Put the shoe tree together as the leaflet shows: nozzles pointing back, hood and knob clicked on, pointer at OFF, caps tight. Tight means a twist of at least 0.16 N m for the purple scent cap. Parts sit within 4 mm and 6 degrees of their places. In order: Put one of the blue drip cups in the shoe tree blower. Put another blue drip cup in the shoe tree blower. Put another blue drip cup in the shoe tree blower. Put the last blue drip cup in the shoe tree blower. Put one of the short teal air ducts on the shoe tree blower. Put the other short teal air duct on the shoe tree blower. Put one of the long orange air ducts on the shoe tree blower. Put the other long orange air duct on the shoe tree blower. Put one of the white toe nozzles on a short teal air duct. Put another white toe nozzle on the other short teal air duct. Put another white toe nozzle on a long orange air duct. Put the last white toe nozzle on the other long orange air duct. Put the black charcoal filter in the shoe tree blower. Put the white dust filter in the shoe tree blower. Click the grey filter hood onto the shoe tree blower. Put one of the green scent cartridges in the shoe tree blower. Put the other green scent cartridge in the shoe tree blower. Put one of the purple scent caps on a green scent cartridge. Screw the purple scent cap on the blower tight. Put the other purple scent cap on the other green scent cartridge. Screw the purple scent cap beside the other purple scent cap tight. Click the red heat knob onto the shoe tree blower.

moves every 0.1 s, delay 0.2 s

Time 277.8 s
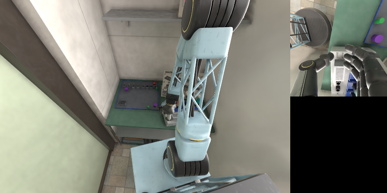C551 R547699359500600501488499599031t500472675i530527678m500526678r470528678e542518328

R469506537500500500500m500501500
R463515544501500501500
R463519544
R463522545
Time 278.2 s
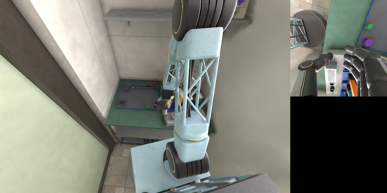C551 R536700372500600501488499599033t500471675i530528678m500527678r470527678e534521332

R462524546502499500500
R461525545
R465526541
R471529535502500501500
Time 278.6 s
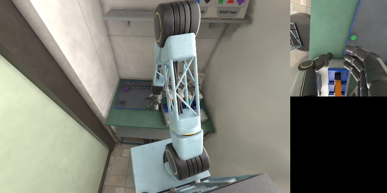C551 R521709390500600502488498599033t500471675i530528678m500527678r470527678e522532345

R479530524
R489526512
R496517503
R500508500
